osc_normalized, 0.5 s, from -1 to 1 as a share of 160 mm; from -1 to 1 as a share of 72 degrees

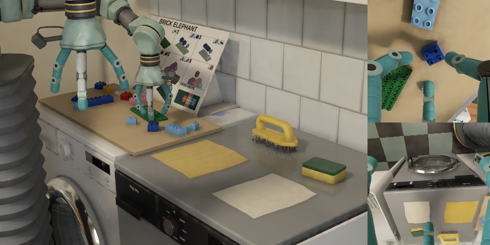R 400 -377 318, 0 0 -100, 0 100 0, 142, tips 0 -82 147, 71 41 147, -71 41 147. L 516 210 72, 0 0 -100, -11 -99 0, 51, tips 0 34 147, 29 -17 147, -29 -17 147. Base. Camera 554 -1562 664, 3 94 -34, 100 -4 -3

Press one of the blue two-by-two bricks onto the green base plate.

[0.000, 0.000, 0.000, 0.000, 0.000, 0.000, -1.00, 0.000, 0.000, 0.000, 0.000, 0.000, 0.000, 0.000, 0.000, 0.000, -0.002, -0.036, -0.071, 0.000, 0.000, -0.003, 0.28, 0.000, 0.000, 0.000, 0.000, 0.000, 0.000, 0.000, 0.000, 0.000, 0.000, 0.000, 0.000]
